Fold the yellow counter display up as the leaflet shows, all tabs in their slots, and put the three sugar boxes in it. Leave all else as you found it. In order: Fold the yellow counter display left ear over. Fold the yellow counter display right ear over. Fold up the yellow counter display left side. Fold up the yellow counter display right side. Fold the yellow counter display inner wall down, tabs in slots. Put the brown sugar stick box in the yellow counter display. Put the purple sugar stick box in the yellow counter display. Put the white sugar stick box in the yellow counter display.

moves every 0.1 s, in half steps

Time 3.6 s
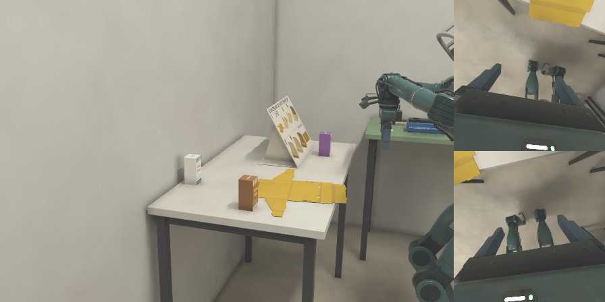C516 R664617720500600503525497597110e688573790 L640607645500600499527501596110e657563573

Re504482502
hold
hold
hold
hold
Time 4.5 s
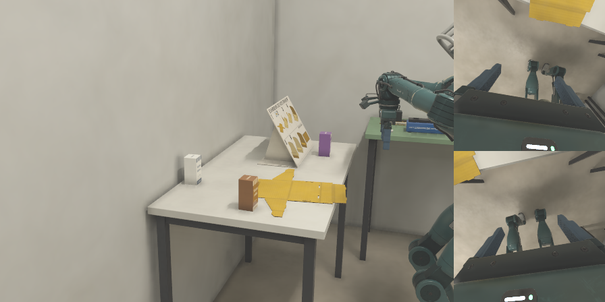C516 R664617720500600502525498597110e688571790 L640608645500600499527501596110e657563573

E459520
hold
hold
hold
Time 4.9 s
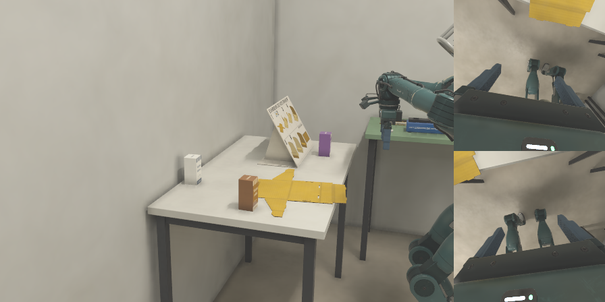C516 R664617720500600502525498597110e688571790 L640608645500600499527501596110e657563573

hold
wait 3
B502503500
B505508500
B509514500
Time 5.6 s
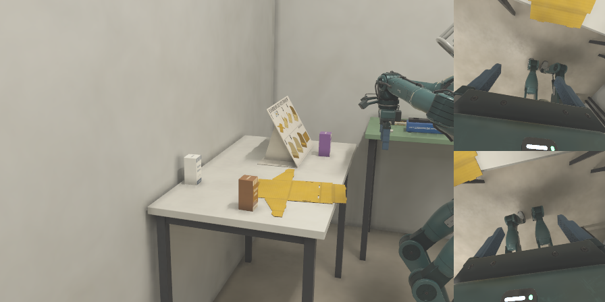C516 R662617719500600502525498597110e687571789 L639607643500600499527501596110e656563572

B512519501
B515523501
B517527500
B519530500
